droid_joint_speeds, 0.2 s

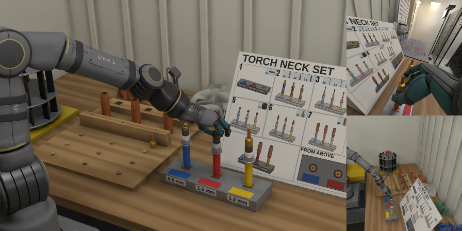R joints -67 10 -95 122 -41 21 113, 452 -242 148, 55 -3 -84, -5 -100 0, 23, tips 14 14 105, 18 68 105, 4 32 88. Torso joints 470. Base. Camera -610 -789 792, 76 47 -45, 51 -86 -5

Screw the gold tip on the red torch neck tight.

[0.00, 0.00, 0.00, 0.00, 0.00, 0.00, 0.00, 0.96, 0.010, 0.108, -0.005, -0.002, -0.044, 0.007, 0.000, 0.000, 0.000, 0.000, 0.000, 0.000, 0.00]
